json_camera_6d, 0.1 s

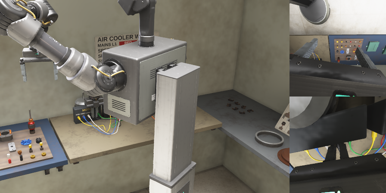R -314 117 2055, -5 89 44, 90 -16 42, 11. L -425 -77 1343, -2 92 39, -97 7 -22, 110. Base. Camera 969, 2 -92 -39
{"right": {"position": [-0.314, 0.117, 2.055], "rotation": [-0.443, -0.419, 0.792, 0.895, -0.155, 0.418], "gripper": 0.011}, "left": {"position": [-0.425, -0.077, 1.343], "rotation": [0.224, 0.386, -0.895, -0.974, 0.066, -0.215], "gripper": 0.110}, "base": [0.000, 0.000, 0.000]}

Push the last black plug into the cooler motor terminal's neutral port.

{"right": {"position": [-0.318, 0.113, 2.064], "rotation": [-0.442, -0.424, 0.791, 0.896, -0.155, 0.417], "gripper": 0.007}, "left": {"position": [-0.425, -0.077, 1.344], "rotation": [0.224, 0.385, -0.895, -0.974, 0.066, -0.215], "gripper": 0.110}, "base": [0.000, 0.000, 0.000]}
